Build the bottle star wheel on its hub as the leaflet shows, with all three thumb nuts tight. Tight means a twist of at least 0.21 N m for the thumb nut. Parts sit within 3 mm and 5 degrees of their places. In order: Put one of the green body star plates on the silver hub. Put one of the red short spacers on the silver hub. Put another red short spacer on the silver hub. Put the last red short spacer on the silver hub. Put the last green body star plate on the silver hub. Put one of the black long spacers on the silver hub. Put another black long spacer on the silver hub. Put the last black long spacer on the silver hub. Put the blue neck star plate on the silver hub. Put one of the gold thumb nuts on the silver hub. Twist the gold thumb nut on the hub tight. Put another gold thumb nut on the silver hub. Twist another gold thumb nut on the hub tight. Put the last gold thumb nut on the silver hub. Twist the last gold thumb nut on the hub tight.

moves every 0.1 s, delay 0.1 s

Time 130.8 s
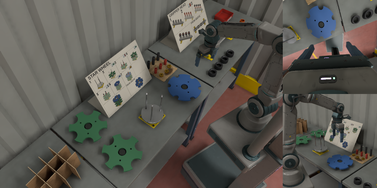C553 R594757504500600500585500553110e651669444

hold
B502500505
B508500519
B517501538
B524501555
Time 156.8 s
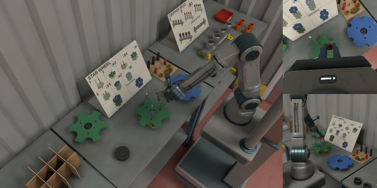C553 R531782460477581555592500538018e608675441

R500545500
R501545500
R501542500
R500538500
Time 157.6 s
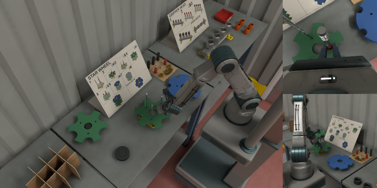C553 R531810460477581555592500539018e588686436

hold
R500500500499500500524
hold
R500500500500500500500
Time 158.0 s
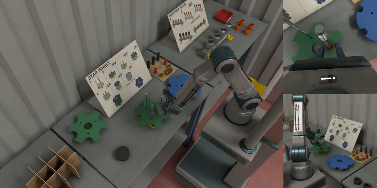C553 R531810461477581554592501539042e588686436

hold
R501498499
R503489493
R506479487
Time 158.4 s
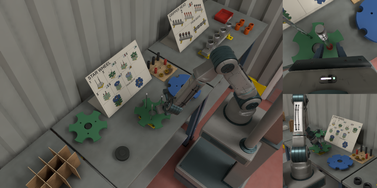C553 R532808459477581554592500539042e590685436

R510475485
R515477489
R526482504
R536488520
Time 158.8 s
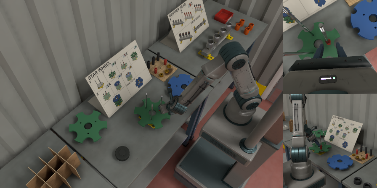C553 R538799456477581554592500539042e600679437

R537494540500501500500
R531498553500502500500
R520501562500505500500
R511502565500507500500
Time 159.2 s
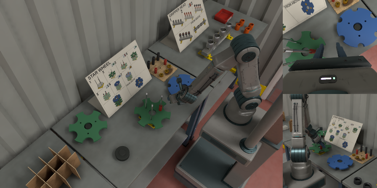C553 R551797476478581555593501536042e609674443

R501504566500509499500
R494505566500510499500
R488505566500510500500
R484505565501510500500
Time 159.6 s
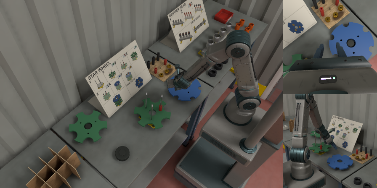C553 R549799504487581557597500523042e601678452

R479506562501510500500
R474507560501509500500
R469508557500507501500
R467510553500506501500
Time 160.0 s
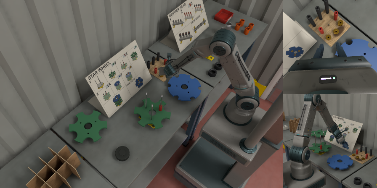C553 R539802529494581559599500510042e589687464

R471512541
R477513527e483521522
R487508513
hold
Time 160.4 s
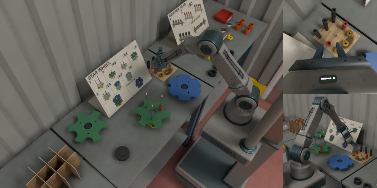C553 R529807542496581559600500507042e582695473

hold
hold
hold
hold
R499510503
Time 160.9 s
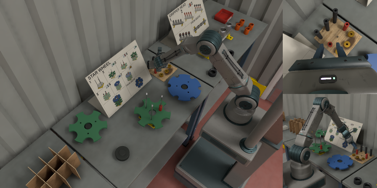C553 R529807542496581559600500507042e582695473

R499520507501500500500
R499525508
R499522507
R500518506
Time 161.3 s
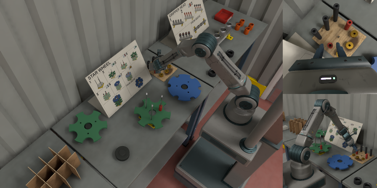C553 R529815544496580559600500507042e577700474

R500516505
R500510503
hold
R499500500500500500500
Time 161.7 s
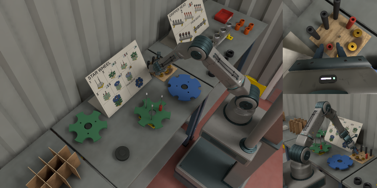C553 R529820546496580559600500507042e574705475

hold
R500500500
R501499500500500500460
R500499500500500500460
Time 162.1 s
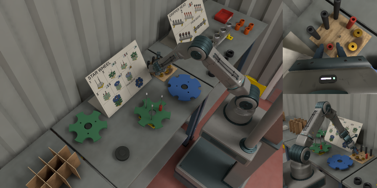C553 R529820546496580559600500507021e574705475

R500500500500500500479
hold
hold
hold
R500486500
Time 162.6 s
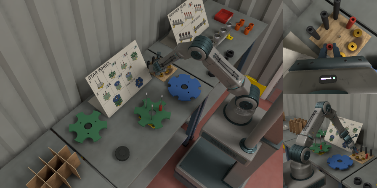C553 R529820546496580559600500507019e573705475

R499473499
R498463492500502500500
R496461482500503500500
R492459467500507500500
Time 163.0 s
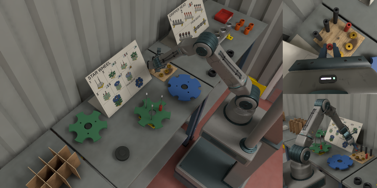C553 R528807543497580559600500505019e580696473

R490460454500512500500e513481479
R489462447500516499500
R488465445500518499500
R488467443500519500500
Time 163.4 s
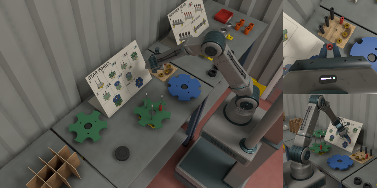C553 R524791522509580559599500485019e584690463

R488469441500520500500
R488470440500520500500
R487472440500520499500
R487474439500519499500
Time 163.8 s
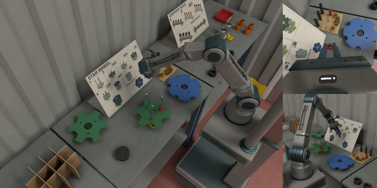C553 R519778497524581554591500459019e582690453

R486476438500517500500
R486479439500514500500
R487482443500511500500
R490492455
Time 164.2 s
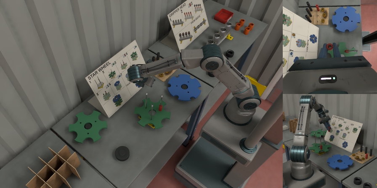C553 R514769472535581548581500441019e577694444

R493500470500503500500
R496503486
hold
hold
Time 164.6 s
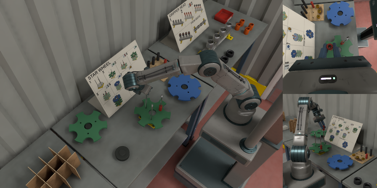C553 R512769464536581547579500439019e575696441

hold
R501503500e500500504
R501505500
R501506501
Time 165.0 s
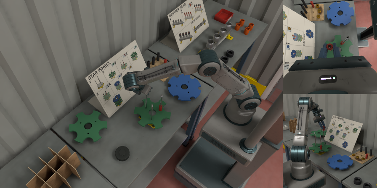C553 R512770464536581547579500439019e575697442

R500506500
R500506500
R500509500
R501518500
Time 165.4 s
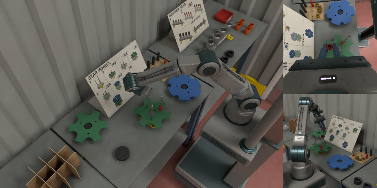C553 R512773464536581547579500439019e574697442

R500529500
R500537500
R501542500
R500545500
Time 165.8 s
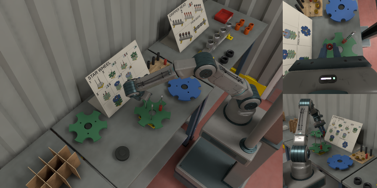C553 R512787464536580547579500439019e570702441

R500545500
R500543500
R500538500
R500528500
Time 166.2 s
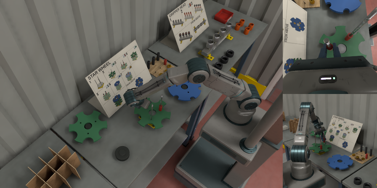C553 R512805464536581547579500439019e564710440

R500517500
R501507500
hold
hold
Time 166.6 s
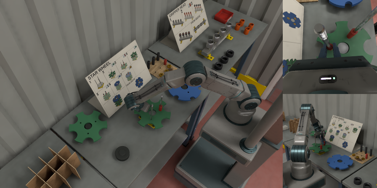C553 R512810464536581547579500439019e563712440

R500500501499500500523
hold
R500500500500500500500
hold
hold
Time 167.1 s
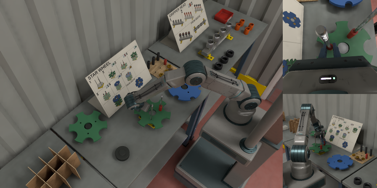C553 R512810464536581546579500439019e563712440

hold
R500498500
R495489494
R491478488e502497499
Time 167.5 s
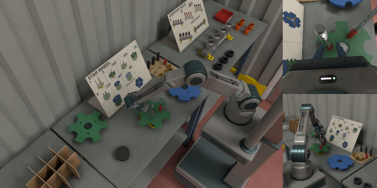C553 R512809464536581546579500439042e563711440

R490469486
R492463490
R493451493
R495440495
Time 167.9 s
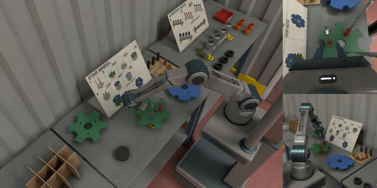C553 R508796459536581546579500439042e566707439

R498433499
R501433504
R504435513500498499500
R508439523500496499500
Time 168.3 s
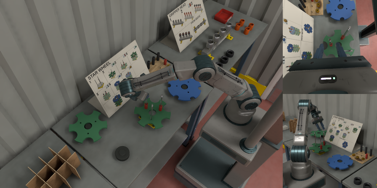C553 R507768459536581546579500439042e573699440

R514448537500494500500
R519459547500493500500
R524475556501491499500e531474522
R526488560501490499500
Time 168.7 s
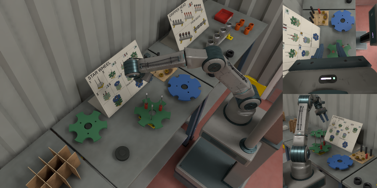C553 R513748475531581549585500447042e584688447

R527500562500489500500
R526508562500489500500
R526515561500489500500
R525521559500489500500
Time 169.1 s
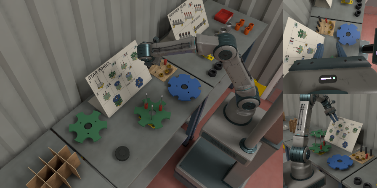C553 R524749501524581554592499461042e595681455

R524525557500489501500
R523529556500489500500
R523533555500489500500
R522536553500490500500
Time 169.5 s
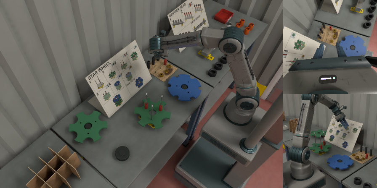C553 R533760525515581557597499476042e600679461

R520539550500491501500
R518543547500493501500
R517548544500495500500
R515551541500497500500
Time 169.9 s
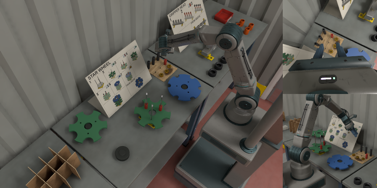C553 R541777546508581558599500487042e597683470

R512555536e478524528
R509556530e475528526
R505549522e477527520
R502537514e481522512
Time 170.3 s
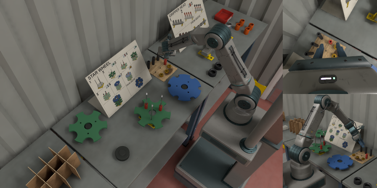C553 R546800560507581558599499489042e587694481

R500520506e489512506
hold
R500500500
hold
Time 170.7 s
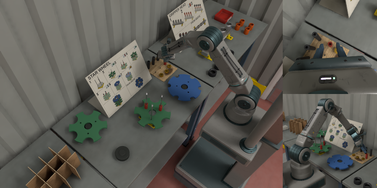C553 R546807563507581559599500489042e585697482

R500501501
R500510504
R501520507501500500500
R501524508
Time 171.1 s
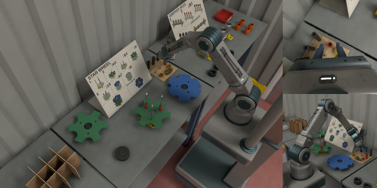C553 R546811564507581559599500489042e582700483

R501522507
R501518506
R501516505
R500510503
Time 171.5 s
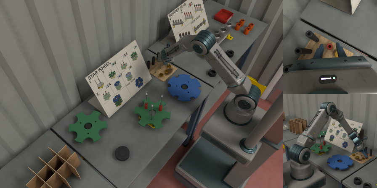C553 R547819567507580559599500489042e578706485

hold
hold
hold
R500500500500500500460
R500500500500500500460
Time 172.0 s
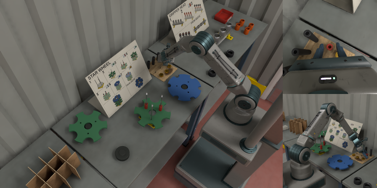C553 R547820567507580559599500489042e577707485

R500500500500500500463
hold
hold
hold
R500486500
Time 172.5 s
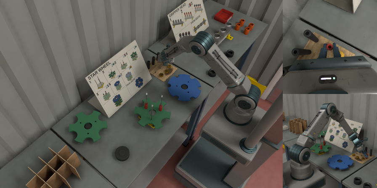C553 R547820567507580559599500489019e577707485

R500474498
R499468490
R495471479
R490471463500498500500e514475477
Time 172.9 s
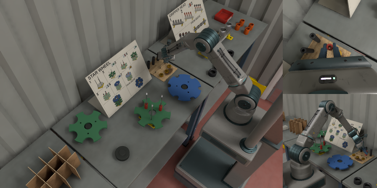C553 R547810565507580559599500489019e581701484

R487471450500496500500
R486471443500495500500
R485472441499495500500
R485474441499494500500
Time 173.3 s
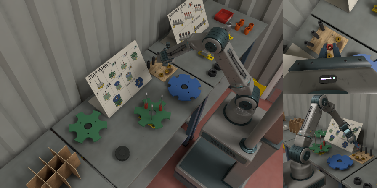C553 R540797541502580560600500496019e589688468

R485474441500494500500
R485475440500493500500
R484476439500493499500
R485477440500492499500
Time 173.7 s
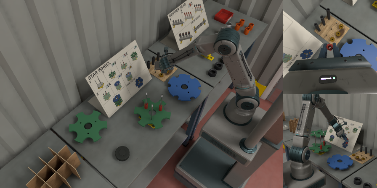C553 R535786516496580560600500506019e598680456

R484478440499492500500
R484478439499493500500
R484478439500493500500
R484479439500493500500
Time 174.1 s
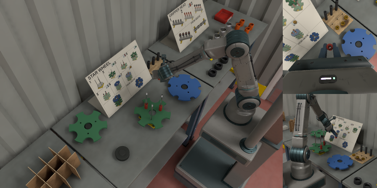C553 R528777490490580558599500517019e604676448

R484481438500493500500
R484481438500494500500
R484483438500495500500
R485487439500496500500
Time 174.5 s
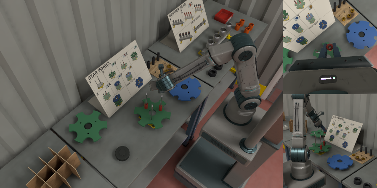C553 R522769464485580557597500525019e606676442

R486492443500497500500
R489500456
R493507472
R496506487
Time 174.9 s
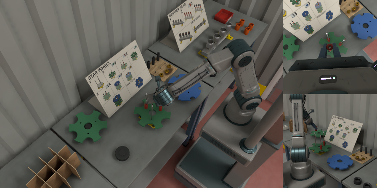C553 R518768445483580557596500528019e601678436

hold
R500500500
hold
hold
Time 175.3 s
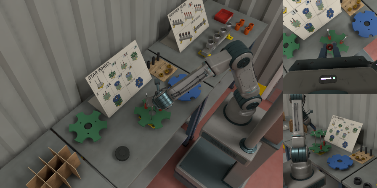C553 R518769444483580557596500528019e600679435

hold
R500502500
R500505500499500499500
R500506500
R500506501
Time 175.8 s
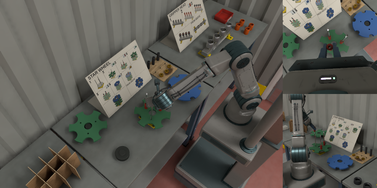C553 R517770444484581556596500528019e599679436

R500506501
R500509500
R500518500
R501528500e486508500
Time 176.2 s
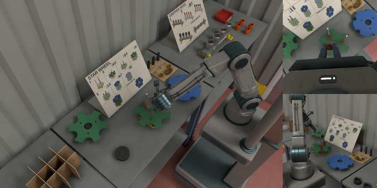C553 R517774444484581556596500528019e597680435

R501538500
R500543500
R500545500
R500544500
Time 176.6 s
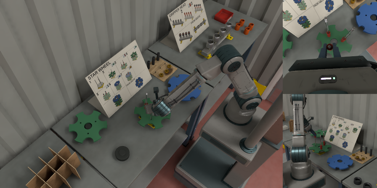C553 R517790444484581556596500528019e589686433

R500542500
R500538500
R501528500
R501518500
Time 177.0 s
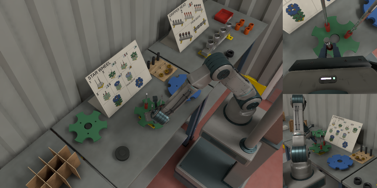C553 R517807444484581557596500528019e581693430

hold
R500502500
hold
R500500500
R500500500500500500524
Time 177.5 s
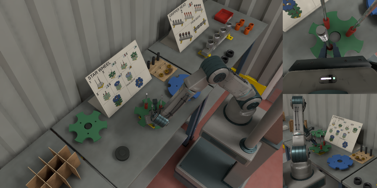C553 R517810444484581556596500528018e580694429

hold
hold
hold
R501498499
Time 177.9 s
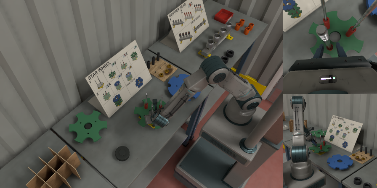C553 R517810444484581556596500528042e580694429

R502488492
R504477485500499500500
R504466479498496500500
R501460478495493499500
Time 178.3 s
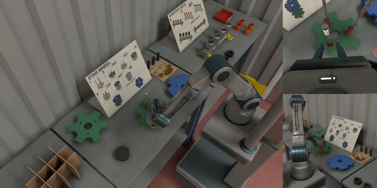C553 R519802438482582555595500530042e585689429

R491458479491486496500
R479462480488480494506
R464473485487475493500
R454486491488472492513
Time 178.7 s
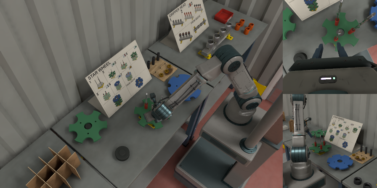C553 R511786430477590537584500554048e591683437

R449501497490469492500
R449510502494468494509e467525531
R450516505498467498500e468528528
R450520507500467502500
